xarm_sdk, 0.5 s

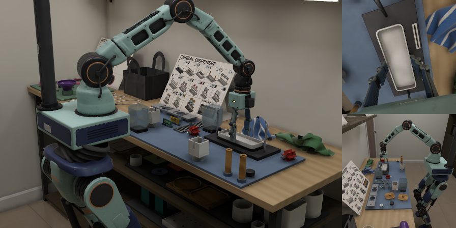R 573 -196 58, 0 0 -100, 100 -2 0, 67. Base. Camera -706 -1271 669, 62 73 -30, 76 -64 1
arm.set_servo_cartesian([572.9, -195.9, 57.7, 179.9, 0.0, 88.9])
arm.set_gripper_position(412)
base.move(0.0, 0.0, 0.0)

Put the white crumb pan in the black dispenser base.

arm.set_servo_cartesian([573.8, -195.5, 55.1, 179.8, 0.0, 89.3])
arm.set_gripper_position(337)
base.move(0.0, -0.1, 0.0)
